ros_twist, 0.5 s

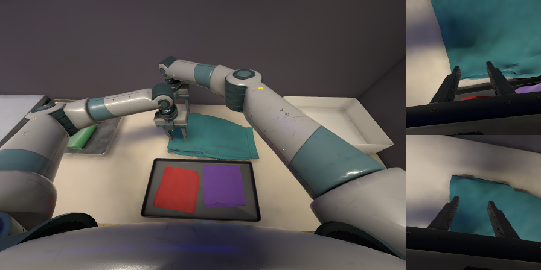R 690 140 78, 1 -6 -100, 0 -100 6, 67. L 515 134 76, 0 -7 -100, -1 -100 7, 60. Base. Camera 128 2 672, 56 2 -83, 3 -100 0

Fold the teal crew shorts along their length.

right_twist: {linear: {x: 0.000, y: 0.007, z: -0.001}, angular: {x: -0.01, y: 0.00, z: 0.00}}
right_gripper: {position: 0.067}
left_twist: {linear: {x: 0.000, y: 0.007, z: -0.001}, angular: {x: -0.01, y: 0.00, z: 0.00}}
left_gripper: {position: 0.060}
cmd_vel: {linear: {x: 0.000, y: 0.090}, angular: {z: 0.000}}
